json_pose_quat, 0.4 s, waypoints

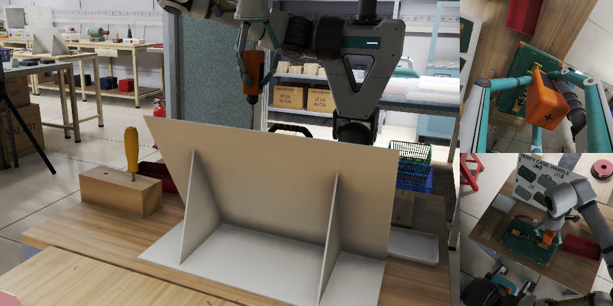R 413 -192 1052, -7 0 -100, -100 3 7, 35, tips 0 -15 197, 25 14 199, -23 14 199. Camera 1371 243 1222, -84 -43 -32, -46 89 1
{"arm": {"position": [0.413, -0.192, 1.052], "rotation": [0.024, 0.698, -0.716, -0.022], "gripper": 0.035, "thumb": [0.000, -0.015, 0.197], "index": [0.025, 0.014, 0.199], "middle": [-0.023, 0.014, 0.199]}}

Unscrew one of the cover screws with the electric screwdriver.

{"arm": {"position": [0.413, -0.192, 1.050], "gripper": 0.020, "thumb": [0.000, 0.009, 0.187], "index": [-0.012, -0.008, 0.183], "middle": [0.014, -0.007, 0.183]}}
